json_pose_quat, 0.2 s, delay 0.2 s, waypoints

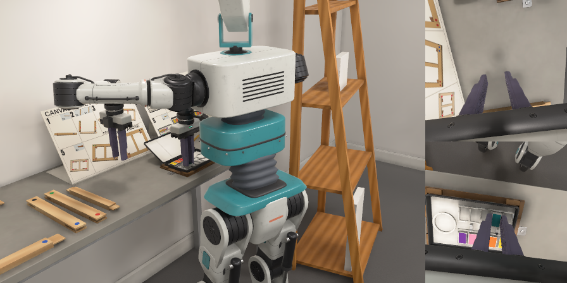R 328 48 34, 0 0 -100, -25 97 0, 18. L 399 301 107, 0 0 -100, -97 -25 0, 38. Base. Camera -1095 903 745, 77 -53 -35, -58 -82 -4
{"right": {"position": [0.328, 0.048, 0.034], "rotation": [0.002, -0.128, 0.992, 0.001], "gripper": 0.018}, "left": {"position": [0.399, 0.301, 0.107], "rotation": [0.001, -0.791, 0.612, -0.001], "gripper": 0.038}, "base": [0.000, 0.000, 0.000]}

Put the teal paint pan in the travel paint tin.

{"right": {"position": [0.328, 0.048, 0.029], "rotation": [0.002, -0.121, 0.993, 0.001], "gripper": 0.014}, "left": {"position": [0.400, 0.301, 0.107], "rotation": [0.000, -0.788, 0.616, -0.002]}}
